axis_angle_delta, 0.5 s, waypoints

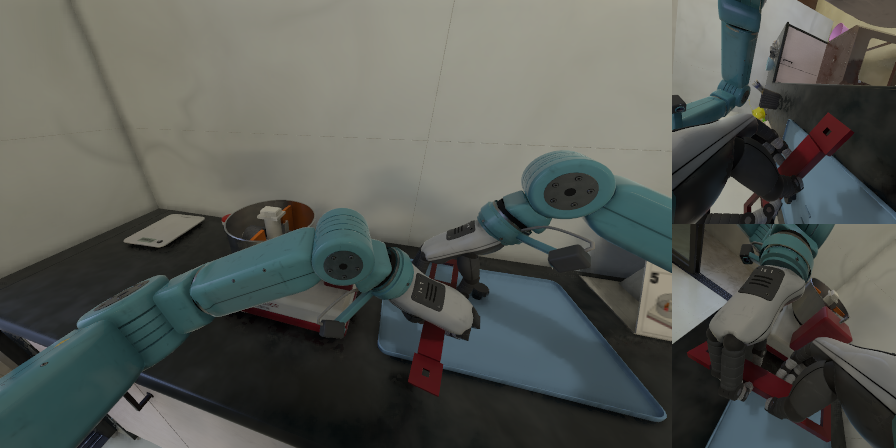R 469 -178 163, -5 -8 -99, 47 88 -10, 30, tips 16 25 125, 22 70 126, 5 70 125. L 423 -159 146, 40 -34 -85, 46 88 -13, 26, tips 15 -22 124, 21 -63 125, 4 -64 126. Base. Head 0 29. Camera 194 0 454, 87 0 -49, 0 -100 0

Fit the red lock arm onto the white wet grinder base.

right position: 0.5 -0.5 2.6; rotation: -0.01 0.03 -1.00 2.0; gripper: 5.5; thumb: 0.0 -1.2 0.0; index: 0.0 1.3 0.0; middle: 0.0 1.3 0.0
left position: 0.0 0.0 0.0; rotation: 0.12 -0.27 0.95 0.1; gripper: 1.1; thumb: 0.3 -2.5 -0.7; index: 0.0 1.5 -0.6; middle: 0.0 0.9 -0.3
base: 0.0 0.0 0.0
